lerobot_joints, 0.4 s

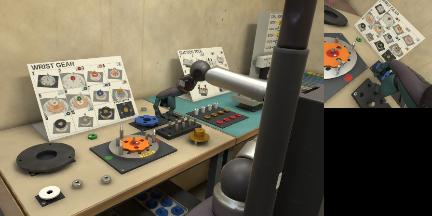R joints 90 64 111 106 -62 59 5, 493 -115 933, 7 3 -100, 94 34 8, 16, tips 15 32 124, 24 63 125, 6 62 125, -10 40 66, -21 39 60. Torso joints 499. Base. Camera -242 604 1338, 68 -65 -34, -68 -73 5
{"j1.pos": 89.7, "j2.pos": 64.1, "j3.pos": 110.6, "j4.pos": 106.1, "j5.pos": -61.8, "j6.pos": 59.0, "j7.pos": 4.6, "grip.pos": 17, "thumb_x.pos": 14.8, "thumb_y.pos": 31.6, "thumb_z.pos": 123.9, "index_x.pos": 24.2, "index_y.pos": 62.8, "index_z.pos": 125.3, "middle_x.pos": 6.2, "middle_y.pos": 62.1, "middle_z.pos": 125.5, "ring_x.pos": -9.8, "ring_y.pos": 40.4, "ring_z.pos": 66.1, "little_x.pos": -21.5, "little_y.pos": 38.7, "little_z.pos": 59.5, "t1.pos": 498.8, "forward.pos": 0.0, "left.pos": 0.0, "turn_left.pos": 0.0}

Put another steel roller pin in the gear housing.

{"j1.pos": 90.0, "j2.pos": 69.0, "j3.pos": 109.1, "j4.pos": 100.9, "j5.pos": -60.4, "j6.pos": 63.4, "j7.pos": -7.0, "grip.pos": 17, "thumb_x.pos": 14.8, "thumb_y.pos": 31.9, "thumb_z.pos": 123.9, "index_x.pos": 24.2, "index_y.pos": 62.7, "index_z.pos": 125.3, "middle_x.pos": 6.2, "middle_y.pos": 62.6, "middle_z.pos": 125.1, "ring_x.pos": -9.8, "ring_y.pos": 40.5, "ring_z.pos": 66.2, "little_x.pos": -21.3, "little_y.pos": 38.6, "little_z.pos": 59.6, "t1.pos": 499.6, "forward.pos": -0.1, "left.pos": 0.0, "turn_left.pos": 0.0}
